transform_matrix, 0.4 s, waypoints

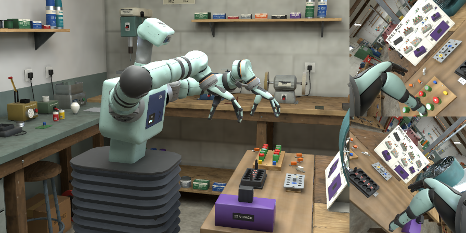R 423 -198 260, 0 0 -100, 100 0 0, 81, tips 13 -10 103, 18 89 104, 3 90 105. L 509 163 215, 0 0 -100, -100 0 0, 81, tips 13 10 103, 18 -89 104, 3 -89 105. Base. Camera 726 -1658 542, -31 93 -18, 95 31 0
right matrix: 0.000 1.000 -0.003 0.423 1.000 0.000 0.001 -0.198 0.001 -0.003 -1.000 0.260; gripper: 0.081; thumb: 0.013 -0.010 0.103; index: 0.018 0.089 0.104; middle: 0.003 0.090 0.105
left matrix: 0.001 -1.000 -0.002 0.509 -1.000 -0.001 0.000 0.163 0.000 0.002 -1.000 0.215; gripper: 0.081; thumb: 0.013 0.010 0.103; index: 0.018 -0.089 0.104; middle: 0.003 -0.089 0.105
base: 0.000 0.000 0.000

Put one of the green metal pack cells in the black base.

right matrix: 0.000 1.000 -0.002 0.424 1.000 0.000 0.001 -0.198 0.001 -0.002 -1.000 0.259
left matrix: 0.002 -1.000 -0.001 0.508 -1.000 -0.002 0.000 0.222 0.000 0.001 -1.000 0.185; gripper: 0.076; thumb: 0.013 0.003 0.104; index: 0.018 -0.082 0.105; middle: 0.003 -0.083 0.105
